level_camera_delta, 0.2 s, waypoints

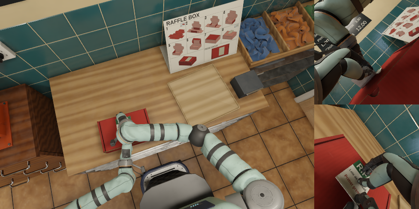R -159 920 194, 1 100 -2, -42 2 91, 17, tips 12 25 104, 18 54 105, 4 54 105. L -129 908 132, -8 61 79, -1 79 -61, 0, tips 9 -39 102, 17 -43 104, 4 -54 106. Base. Camera 1010, 0 95 30, 100 -1 0

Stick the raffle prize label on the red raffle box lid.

R500507500499500499502t500499501i499500500m500500500 L500500500501499499510t501511501i500491500m500494500 B500500500
